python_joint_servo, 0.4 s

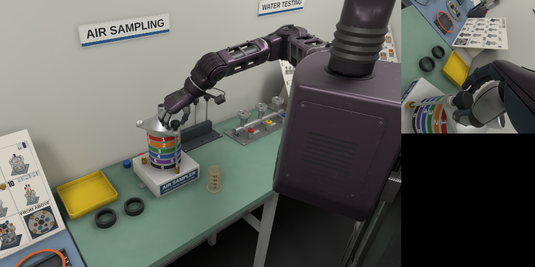R joints 83 65 -94 125 58 -49 10, 466 -164 1028, 25 -17 -95, 57 82 0, 33, tips 12 16 104, 20 61 105, 5 62 105, -8 35 49, -18 34 45. Torso joints 745. Base. Camera 47 478 1487, 39 -75 -54, -88 -47 1
arm.servo_j([1.450, 1.137, -1.635, 2.185, 1.020, -0.853, 0.169])
arm.gripper.move(0.033)
arm.move_thumb(0.012, 0.016, 0.104)
arm.move_index(0.020, 0.061, 0.105)
arm.move_middle(0.005, 0.062, 0.105)
arm.move_ring(-0.008, 0.035, 0.049)
arm.move_little(-0.018, 0.034, 0.045)
torso.move(0.745)
base.move(0.000, 0.000, 0.000)

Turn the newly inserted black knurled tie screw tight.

arm.servo_j([1.521, 1.008, -1.635, 1.818, 1.851, -1.036, -0.916])
arm.move_thumb(0.013, 0.016, 0.104)
arm.move_index(0.020, 0.062, 0.105)
arm.move_ring(-0.008, 0.034, 0.054)
arm.move_little(-0.018, 0.034, 0.048)
